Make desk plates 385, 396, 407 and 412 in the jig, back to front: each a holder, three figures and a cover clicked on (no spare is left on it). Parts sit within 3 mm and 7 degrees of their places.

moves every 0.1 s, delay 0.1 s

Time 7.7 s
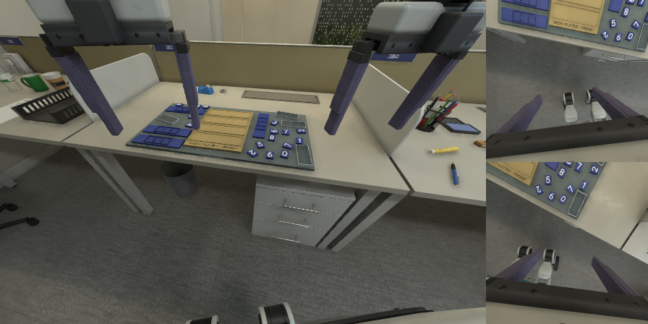C544 R556546319501600499599499515128e607486264 L460544315500600499599500514128e403509279 E492544

hold
R500498500 L500498500
R500494500e500493500 L500493500e500493500
R500487500e500486500 L500487500e500487500
R500481500e500482500 L500482500e500482500
R500477500e499480500 L500477500e501479500
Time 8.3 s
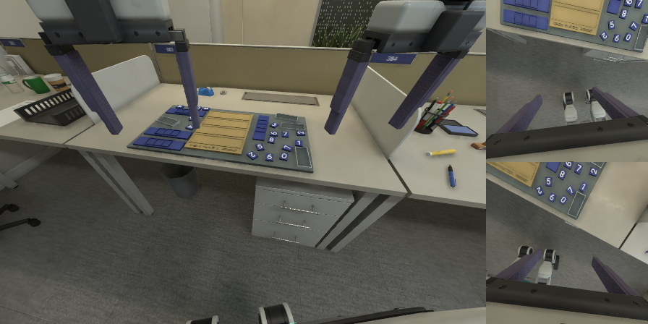C544 R556546319501600499599499515128e607487264 L460544315500600499599500514128e403510279 E492544

R500476500e499479500 L500475500e501477500
R500477500e499479500 L500477500e501478500
R500480500e500480500 L500481500e500480500
R500481500e500480500 L500482500e499481500
R500481500e500480500 L500481500e500481500
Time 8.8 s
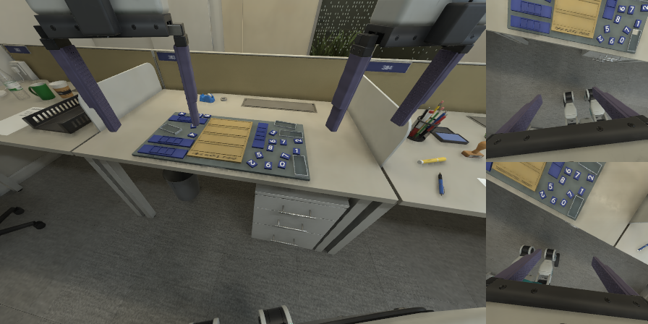C544 R557544319501600499599499515128e606487264 L460543315500600499599500514128e403509279 E492544

R500480500e500480500 L500480500e500480500
R500480500e500480500 L500480500e500480500
R500481500e500480500 L500480500e500480500
R500480500e500480500 L500480500e500480500
R500480500e500480500 L500480500e500480500
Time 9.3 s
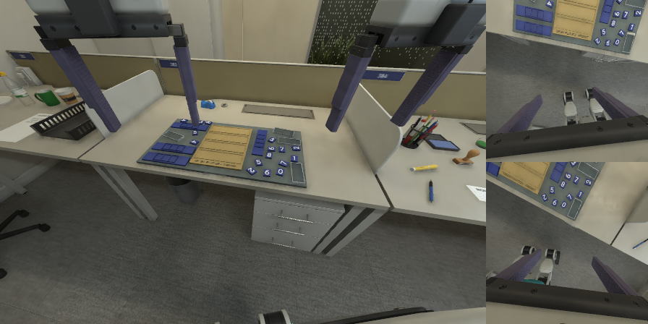C544 R557544319501600499599499515128e606487264 L460543315500600499599500514128e403509279 E492544

R500480500e500480500 L500480500e500480500
R500481500e500480500 L500480500e500480500
R500483500e501481500 L500483500e499482500
R500488500e502483501 L500489500e498485500
R500495500 L500495500
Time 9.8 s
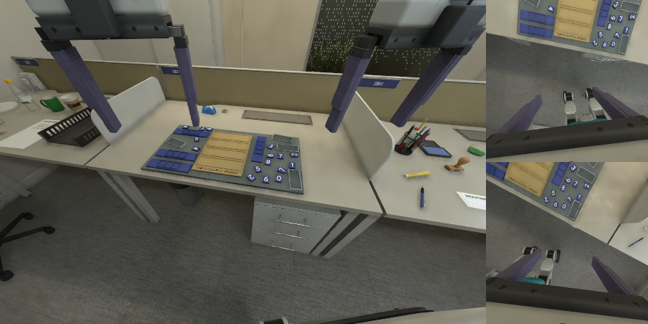C544 R556545319501600499599499515128e606487264 L460543315500600499599500514128e403510279 E492544

R500499500
hold
hold
hold
L498503499500497500500
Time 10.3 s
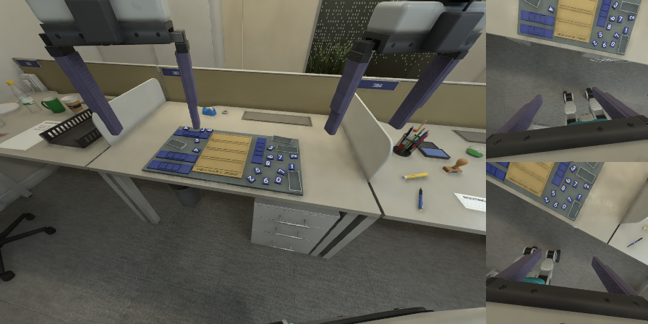C544 R556546319501600499599499515128e607486264 L460544315500600499599500514128e403509279 E492544

L493509497500493500500e490498493
L484521491500484500500e477495482
L475533485500474500500e467492471
L469541480500468500500e462499467
L466545477500464499500e461512468
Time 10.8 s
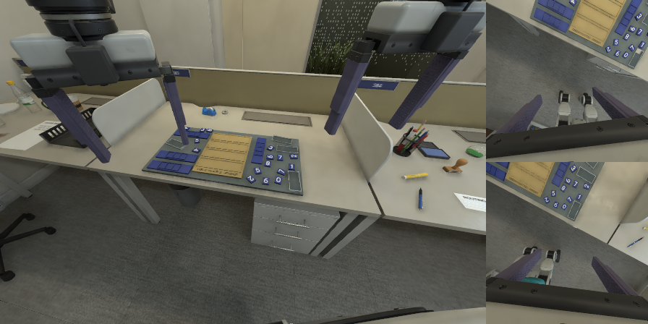C544 R556546319501600499599499515128e607486264 L452556311500600499590501543128e393508271 E492544

L465547476500463499500e463521469
L465548476499463500500e466523468
L464548476499462500500e470524466
L464547476500462500500e472529464
L466541478500463500500
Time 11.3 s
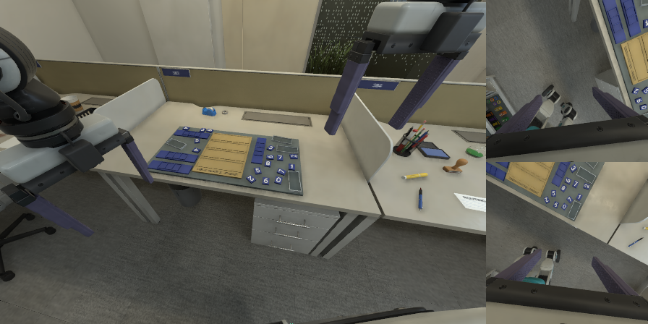C544 R556546319501600499599499515128e607486264 L432583298501600500539500592128e373518253 E492544

L469533480499465500500
L476520484499472500500
L483508489500481500500
L490502494500490501500
L496500498
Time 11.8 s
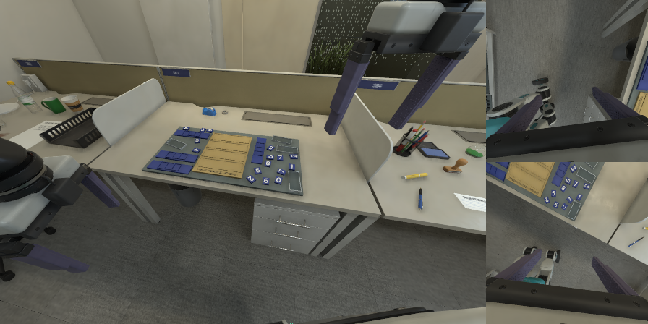C544 R556546319501600499599499515128e607486264 L418595289502600500488500599128e364529235 E492544

hold
L499500500500500500500
hold
hold
hold
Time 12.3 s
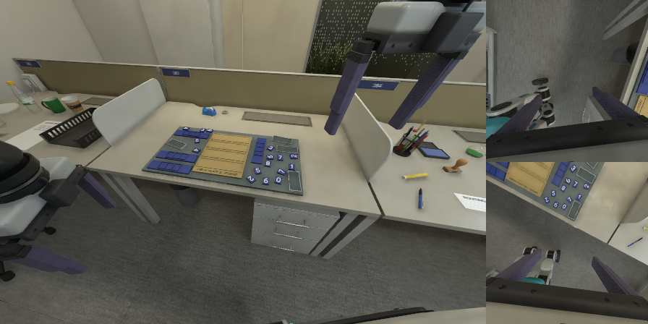C544 R556546319501600499599499515128e607486264 L417595289501600500486500599128e364530234 E492544

R501500500500501500500
R504500500500502500500
R509500500501505500500
R514499500501508500500
R518499499502510500500e508501488
R522500498502512500500e509501485
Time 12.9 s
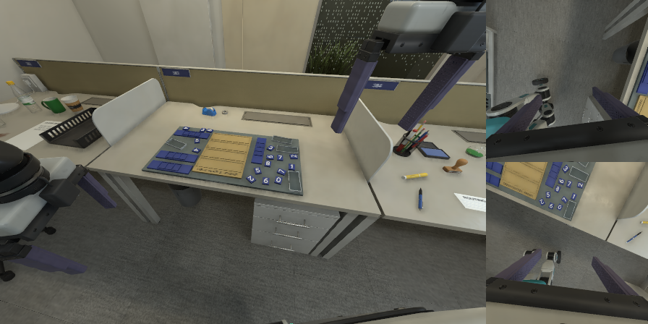C544 R561546319501600500600499505128e609487262 L417595289501600500487500599128e364530234 E492544

R525500497502514500500e511504484
R528502497502516500500e512506483
R531504495501518501500e514508481
R532505493501519502500e515510480
R531508492501520502500e516513479
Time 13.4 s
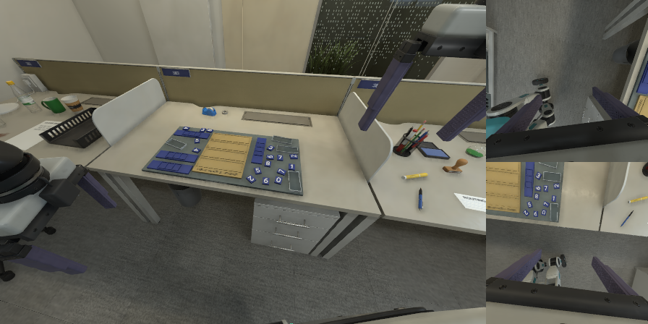C544 R576547317499600503597501475128e616490252 L417595289501600500487500599128e364530234 E492544

R530511490500521503500e516516479
R528515489500522504500e517519480
R525518489499522504500e517521481
R521521488498521505500e515524484
R516524489497520506500e515527486 L500500500
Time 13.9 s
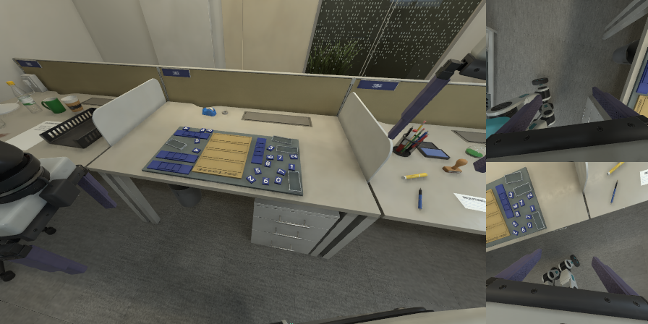C544 R592555312493600505578509438128e625500241 L417595289501600500487500599128e364530234 E492544

R510527490497519506500e514529490
R505529491496518506500e513531493
R498529492495517506500e511532498
R491529494495515506500e509531502
R486529496495513505500e507531507
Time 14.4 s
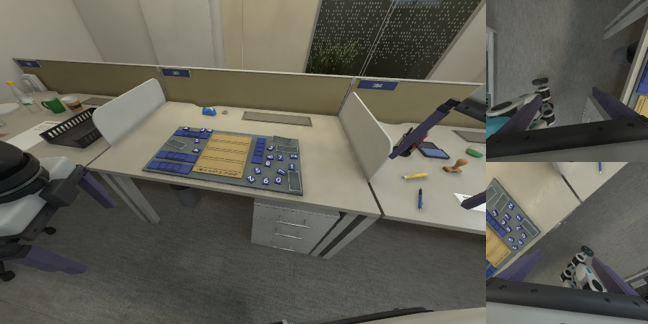C544 R595569307482598503553512416128e633517236 L417595289501600500487500599128e364530234 E492544

R482527498494511504500e505529513
R478525499494510503500e504528515
R475523500495508502500e502526519
R473519500496507501500e501521520
R473516501496506500500e498517522
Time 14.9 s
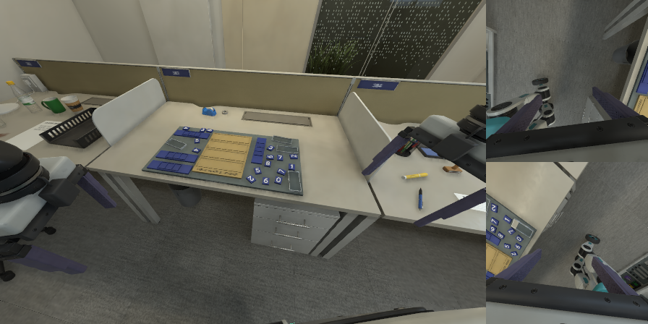C544 R582585306475597497532505405128e636533243 L417595289501600500487500599128e364530234 E492544

R474514501496505499500e496514523
R475512501497504498500e496511524
R477510501498503496500
R479508500499503495500
R482506500500503495500
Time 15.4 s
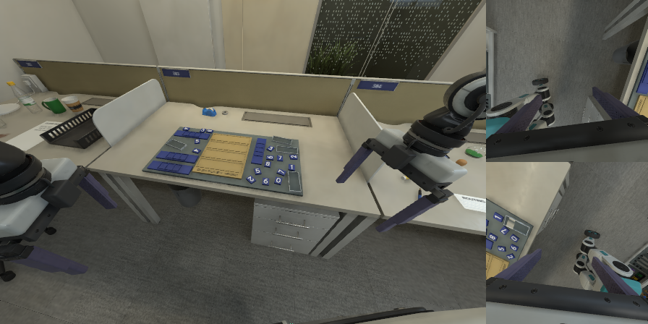C544 R569592307480598493524498403128e633542256 L417596289501600500487500599128e364530234 E492544

R486504501501503495500e493500520
R488504501501502494500e495477514 Le500503499
R490502501501502494500e495476512
R492502500502503494500e493482513
R495502500502502494500e494489511
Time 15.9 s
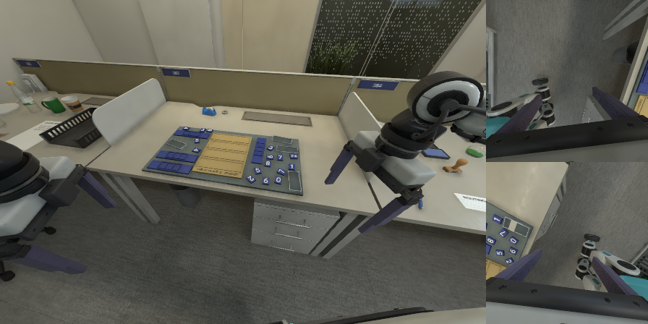C544 R562593307490599496518498402128e629538266 L417595289501600500487500599128e364530234 E492544

R497501500501502495500e495493510
R498500501501502496500
R499501501501501497500
R499501501501500498500e498494503
R499500500501500499500
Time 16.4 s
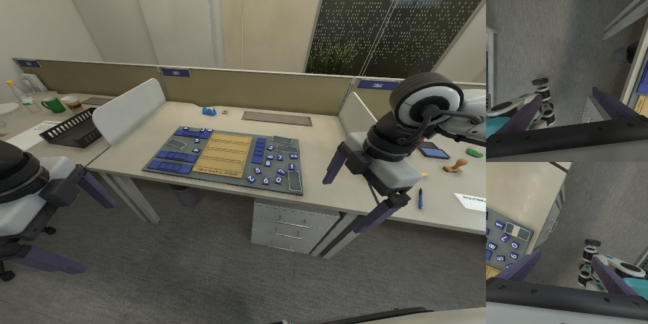C544 R560594308498600498515499401128e627535272 L417595289501600500487500599128e364530234 E492544

hold
hold
hold
B504500504
B512500513
B523500524
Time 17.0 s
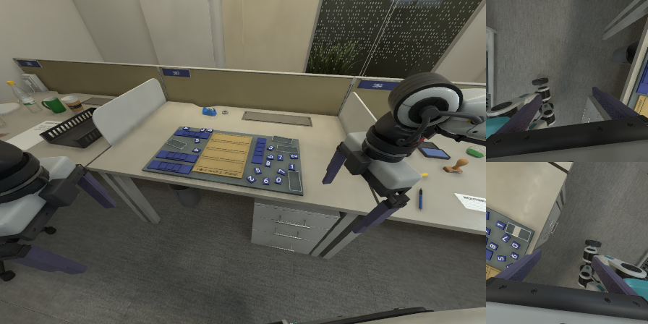C544 R560594308499600499515499401128e626533272 L417595289501600500487500599128e364530235 E492544

L499501501 B533501535
R499501502 B543502546
B551503554
B557503561
R499500501 B561504566
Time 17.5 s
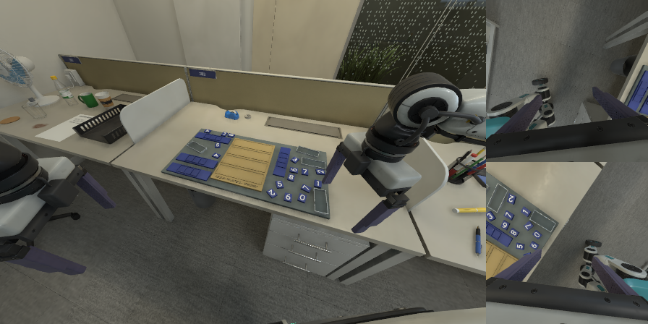C544 R560594308498600499515500401128e626533272 L417595289501600500487500599128e364530234 E492544

B564504569
B565504570
B564504569
L500500499 B562504567
B558504562
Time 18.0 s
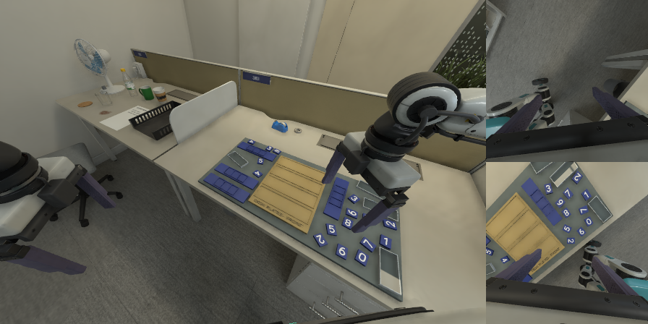C544 R560594308499600499515499401128e626533272 L417595289501600500487500599128e364530234 E492544

B551503556
B544502547
B535501538
R501500499 B525501527
L500500500 B515500516
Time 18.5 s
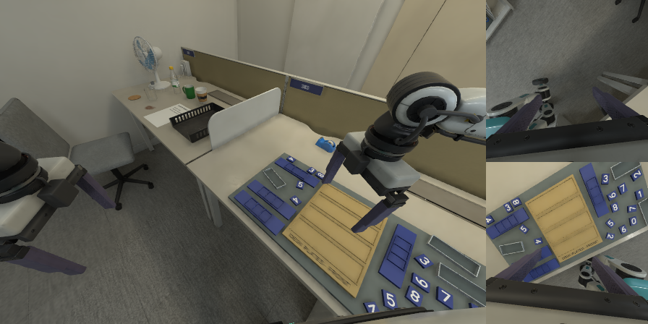C544 R560594308499600499515499401128e625533275 L417595289501600500487500599128e364530233 E492544

R501499498 L501499500
B501500494
B501500484
R500500500 B504500475
B506500467
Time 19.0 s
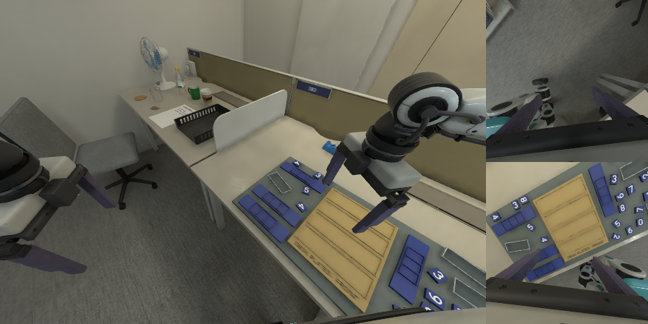C544 R560594308499600499515499401128e626533272 L417595289501600500487500599128e364530235 E492544

R501500500500501500500 B508500458
B509499450
L501500501 B510499443
R501501500 B511500437
B511500432
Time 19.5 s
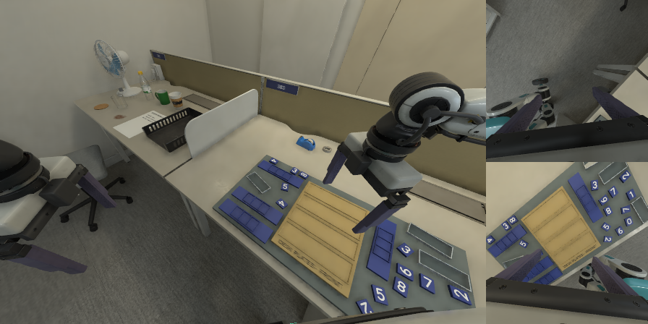C544 R560594307499600499514499401128e626533272 L417595289501600500487500599128e364530235 E492544

B512499428
B513499424
R501500500 B513499422
B513499421
B513499421
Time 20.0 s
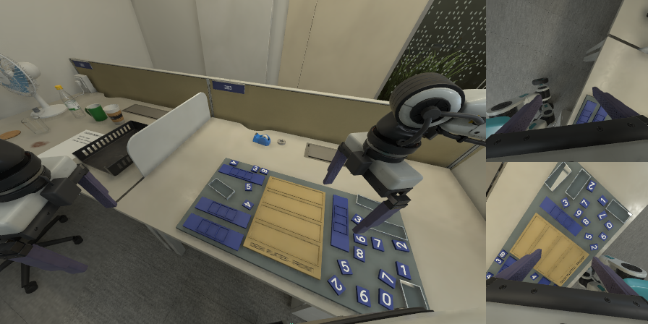C544 R561594307499600499514499401128e627533271 L417595289501600500487500599128e364530235 E492544

B513499422
B512499425
B512499428
B511499432
B510499438
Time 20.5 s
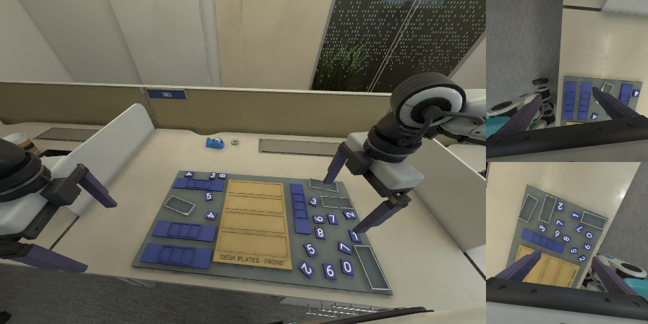C544 R561594307499600499514499401128e627533271 L417595289501600500487500599128e364530235 E492544

B509500445
R499500500 L500500499500500500500 B508500451
B507500459
B505500468
L499500500 B504500477
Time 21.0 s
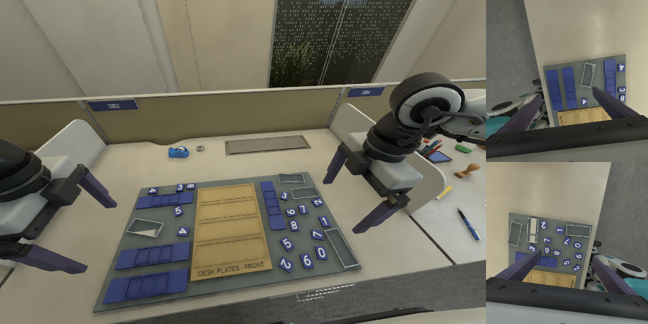C544 R560594307499600499514499401128e627533271 L417595289501600500487501599128e364530235 E492544

B502500486
R499500501 L499500499
hold
hold
L500500501
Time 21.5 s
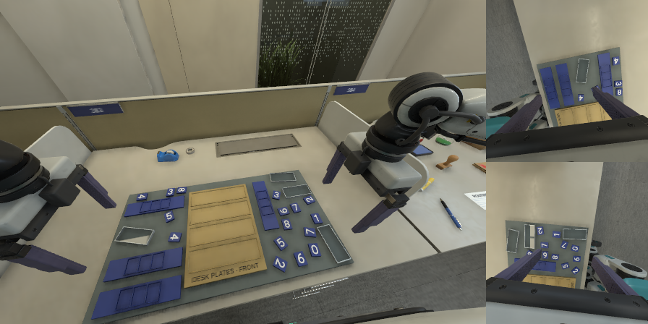C544 R560594308499600499514499401128e626533272 L417595289501600500487500599128e364530234 E492544

hold
hold
hold
E507507
E522522
E534534
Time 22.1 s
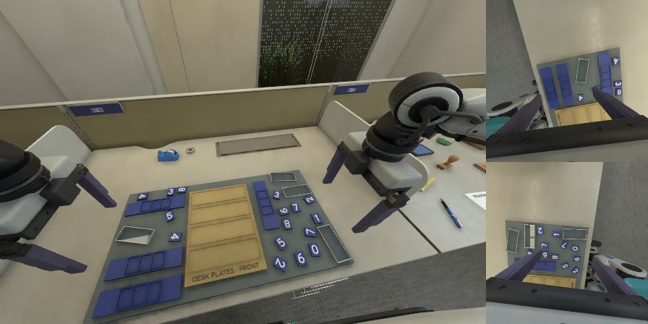C544 R561594307499600499514499401128e627533271 L417595290501600500487500599128e364530235 E492544

E531531
hold
hold
hold
hold
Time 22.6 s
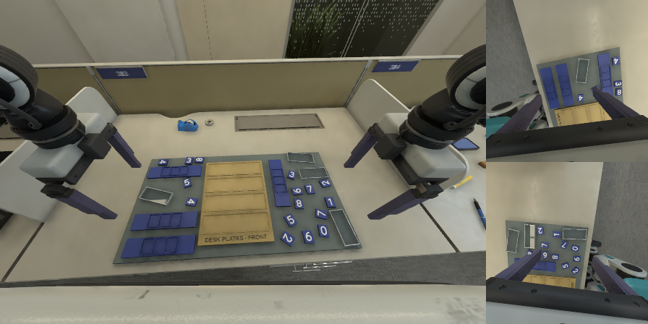C552 R570592300499600499501499400128e631531256 L426592301501600500500500600128e366527254 E500552

hold
hold
R499500501500504500500 L500500504
R497500502500509500500 L500500509
R495500503500521500500 L502500521500499500500
R492500505500533500460 L503500534500499500460
